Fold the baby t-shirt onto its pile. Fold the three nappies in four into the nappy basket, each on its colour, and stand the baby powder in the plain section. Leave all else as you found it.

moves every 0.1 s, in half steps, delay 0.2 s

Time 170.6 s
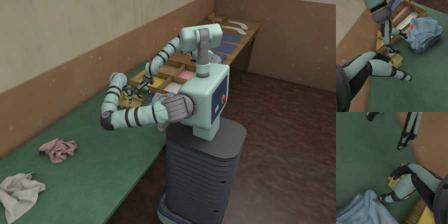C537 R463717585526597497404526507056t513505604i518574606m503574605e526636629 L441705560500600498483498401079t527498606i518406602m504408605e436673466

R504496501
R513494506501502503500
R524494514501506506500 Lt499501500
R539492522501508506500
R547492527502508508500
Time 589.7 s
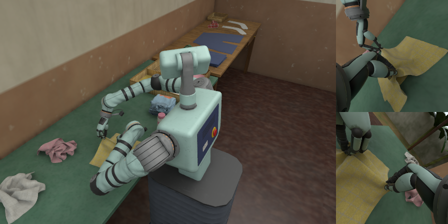C537 R413730500501600500453501412000t514533606i518543606m504543606e487670550 L443734485499600500586501448000t513458604i514450604m502457605e435708406

hold
hold
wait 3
Lt502483491i503512495m502503497
Lt500507500i503497500m501489500
Lt499529502i503483501m501477501
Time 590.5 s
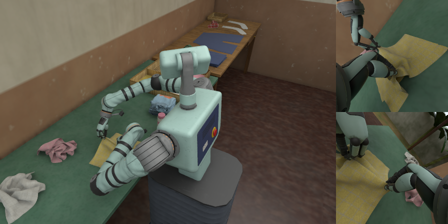C537 R413730500501600500453501412000t514533606i518543606m504543606e487670550 L442737485499600500586501448000t514458604i514450604m502457605e435708405

Lt498528501i501480501m501479501
R503496499 Lt499527500i501482500m501485500
Lt499515499i500492500m501491500
Lt500507499i500498500
hold
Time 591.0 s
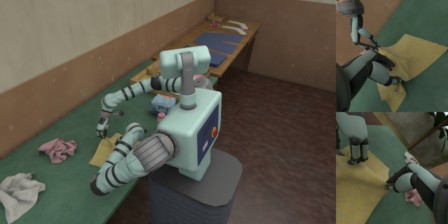C537 R413730500501600500453501412000t514533606i518543606m504543606e487670550 L442737485499600499586500448038t513484605i518432605m503435605e435708405

Lt500501500i500501500
hold
hold
L502494501
L500492500
L501492498
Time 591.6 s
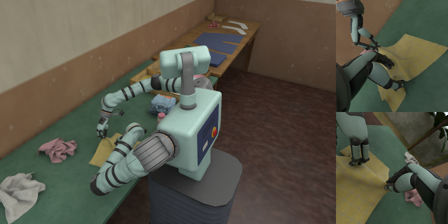C537 R413730500501600500453501412000t514533606i518543606m504543606e487670550 L442737485499600499586500448049t513491605i518430605m504430605e435708405

L501494498
hold
hold
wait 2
L503484499500506500500
L502472501500512500500e480480501
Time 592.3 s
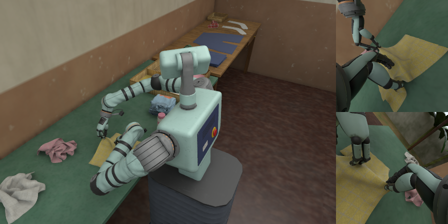C537 R413730500501600500453501412000t514533606i518543606m504543606e487670550 L442736485499600499586500448049t513491605i518430605m504430605e435708405

L500464500501518498500
L500462500501524498500
L501470498500528500500
L501480498500530500500
L501488498500530500500
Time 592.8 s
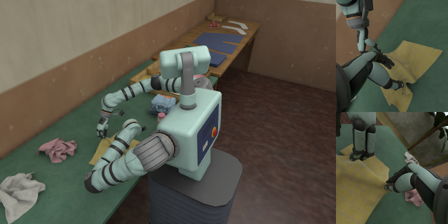C537 R413730500501600500453501412000t514533606i518543606m504543606e487670550 L442729486500600500576500435049t513491605i518430605m504430605e430703404

L500488500500530500500
L500490500500528500500
L500492500500528500500
L500492500500530500500
L498492499501530498500
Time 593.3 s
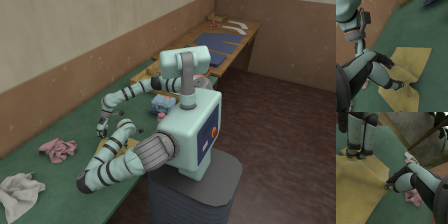C537 R413730500501600500453501412000t514533606i518543606m504543606e487670550 L442726486499600500555500417049t513491605i518430605m504430605e425697400

L498494499501530498500
L497496501500530500500
L498496499500530500500
L500496500500530500500
L500496500500530500500
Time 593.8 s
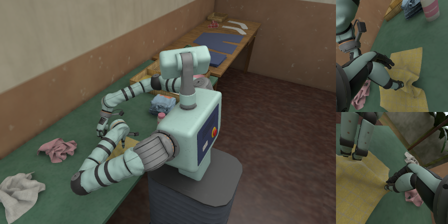C537 R413730500501600500453501412000t514533606i518543606m504543606e487670550 L441726486499600500529500404049t513491605i518430605m504430605e422692395

L500496500501530498500
L500498500500528500500
L499500502500528500500
L500500500500530500500
L500498500500530500500
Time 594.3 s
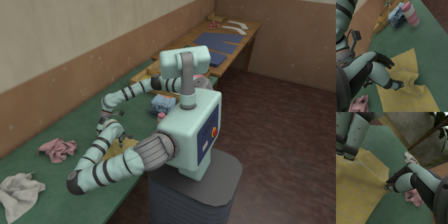C537 R413730500501600500453501412000t514533606i518543606m504543606e487670550 L441725486499600500501500400049t513491605i518430605m504430605e420688392

L500498500500530500500
L500500500500530500500
L500502500500530500500
L499500502500528500500
L501500503500522500500
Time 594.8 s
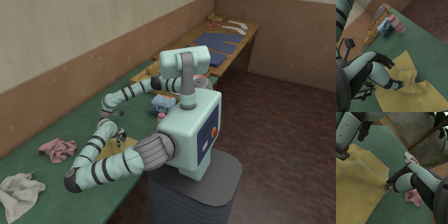C537 R413730500501600500453501412000t514533606i518543606m504543606e487670550 L441726486500600500472500404049t513491605i518430605m504430605e418685392

L502500501500516500500
hold
hold
hold
R503504499
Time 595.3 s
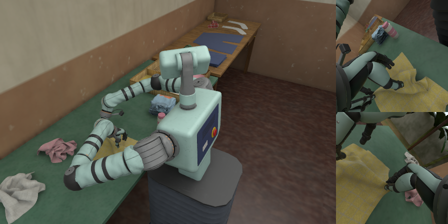C537 R413730500501600500453501412000t514533606i518543606m504543606e487670550 L440727487500600501458501409049t513491605i518430605m504430605e418684394

R502512501
R500520500
R501526498500502500500
R501530498
R500528500
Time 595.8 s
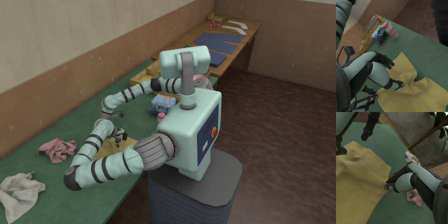C537 R413734501501600500453501412000t514533606i518543606m504543606e487672549 L440727487500600501458500409049t513491605i518430605m504430605e418684394

R503522499
R504514498
hold
hold
hold
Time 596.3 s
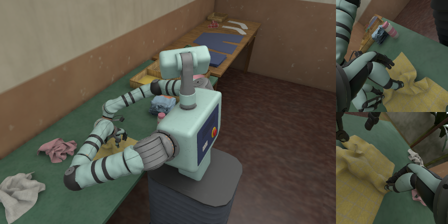C537 R413741500501600500452501412000t514533606i518543606m504543606e487676547 L440727487500600501458500409049t513491605i518430605m504430605e418684394

hold
Rt503529486i498482491m500490495
Rt501512494i499496497m500502498
R503494499t499490499i500513500m500515499
Rt499482499i500518499m501519499
R501494498t499480499i500519499m501518499
R501494498t500486500m500510500
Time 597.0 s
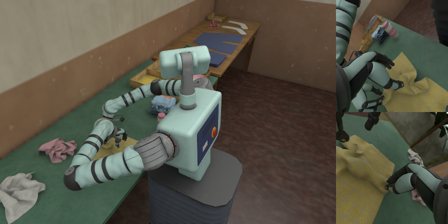C537 R413740500501600500452501412006t513531604i518548606m503550605e487676547 L440727487500600501458500409049t513491605i518430605m504430605e418684394

R503494499t500495500i500505500
hold
Rt500501500
Ri500499500m500499500
hold
R503494499 L501498498t500497500i500503500m500503500
R503482499500502500500 L501496491500496500500t500495500i500505500m500505500
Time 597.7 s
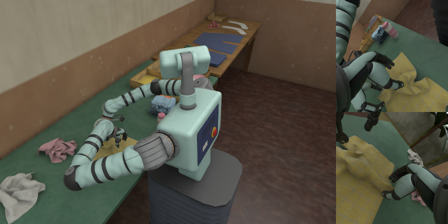C537 R413740500501600500452501412036t513515604i518564605m503564605e487676547 L440727487500600501458500409049t513491605i518430605m504430605e418684394

R504468501500504500500 L500494483500490500500i500505500m500505500
R508458503499506502500e504470519 L501494474500484500500t500495500i500505500m500505500
R513454506499508502500 L501494470500480500500t500496500i500505500m500505500
R515462506500512500500 L502496472500478500500t500496500
R520476506500514500500 L503498475500478500500t500499500i500501500m500501500
